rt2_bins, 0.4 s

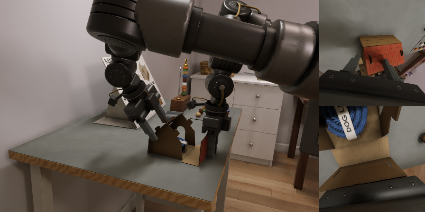R 367 53 14, 0 0 -100, 13 -99 0, 19. L 504 148 86, -30 -47 -83, 8 -88 47, 65. Camera 112 774 346, 51 -82 -25, -84 -54 4

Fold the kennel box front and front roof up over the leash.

0 131 128 127 128 128 128 211 128 128 128 128 128 128 104
